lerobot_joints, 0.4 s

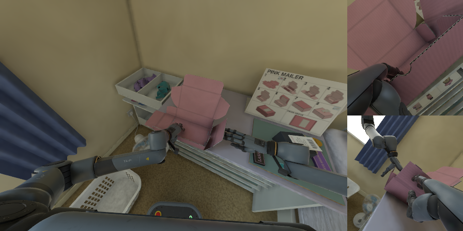R joints 3 95 -54 107 10 40 41, 418 -296 803, 21 42 -88, 41 78 47, 47, tips 28 82 93, 33 142 97, 6 149 106, -22 144 97. L joints 26 43 -67 114 -2 -51 60, 494 1 763, 19 -10 -98, -85 47 -22, 96, tips 17 13 122, 29 -107 123, 6 -109 124, -18 -107 121. Torso joints 608. Base. Head 3 48. Camera 126 3 1362, 67 4 -74, 5 -100 0
{"right_j1.pos": 3.3, "right_j2.pos": 95.0, "right_j3.pos": -54.4, "right_j4.pos": 107.4, "right_j5.pos": 9.9, "right_j6.pos": 40.3, "right_j7.pos": 41.3, "right_grip.pos": 49, "right_thumb_x.pos": 27.7, "right_thumb_y.pos": 81.8, "right_thumb_z.pos": 92.6, "right_index_x.pos": 33.3, "right_index_y.pos": 142.3, "right_index_z.pos": 96.6, "right_middle_x.pos": 5.6, "right_middle_y.pos": 149.0, "right_middle_z.pos": 106.4, "right_ring_x.pos": -21.9, "right_ring_y.pos": 144.4, "right_ring_z.pos": 96.8, "left_j1.pos": 25.8, "left_j2.pos": 42.5, "left_j3.pos": -67.2, "left_j4.pos": 114.1, "left_j5.pos": -2.3, "left_j6.pos": -50.9, "left_j7.pos": 60.1, "left_grip.pos": 100, "left_thumb_x.pos": 16.8, "left_thumb_y.pos": 12.9, "left_thumb_z.pos": 121.9, "left_index_x.pos": 29.1, "left_index_y.pos": -106.7, "left_index_z.pos": 122.8, "left_middle_x.pos": 5.6, "left_middle_y.pos": -109.4, "left_middle_z.pos": 123.9, "left_ring_x.pos": -18.0, "left_ring_y.pos": -107.2, "left_ring_z.pos": 120.8, "t1.pos": 608.5, "forward.pos": 0.0, "left.pos": 0.0, "turn_left.pos": 0.0, "pan.pos": 3.0, "tilt.pos": 48.1}

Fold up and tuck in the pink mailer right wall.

{"right_j1.pos": 11.6, "right_j2.pos": 93.1, "right_j3.pos": -57.2, "right_j4.pos": 104.9, "right_j5.pos": 1.4, "right_j6.pos": 41.3, "right_j7.pos": 50.7, "right_grip.pos": 50, "right_thumb_x.pos": 27.7, "right_thumb_y.pos": 81.8, "right_thumb_z.pos": 91.6, "right_index_x.pos": 33.4, "right_index_y.pos": 142.1, "right_index_z.pos": 96.7, "right_middle_x.pos": 5.6, "right_middle_y.pos": 153.7, "right_middle_z.pos": 100.9, "right_ring_x.pos": -21.6, "right_ring_y.pos": 144.5, "right_ring_z.pos": 96.7, "left_j1.pos": 27.1, "left_j2.pos": 42.3, "left_j3.pos": -68.3, "left_j4.pos": 112.8, "left_j5.pos": 2.7, "left_j6.pos": -52.5, "left_j7.pos": 58.8, "left_grip.pos": 94, "left_thumb_x.pos": 16.9, "left_thumb_y.pos": 13.1, "left_thumb_z.pos": 121.9, "left_index_x.pos": 28.9, "left_index_y.pos": -107.4, "left_index_z.pos": 123.0, "left_middle_x.pos": 5.6, "left_middle_y.pos": -73.4, "left_middle_z.pos": 124.9, "left_ring_x.pos": -18.5, "left_ring_y.pos": -106.6, "left_ring_z.pos": 120.6, "t1.pos": 607.6, "forward.pos": 0.0, "left.pos": 0.0, "turn_left.pos": 0.0, "pan.pos": 3.2, "tilt.pos": 48.0}
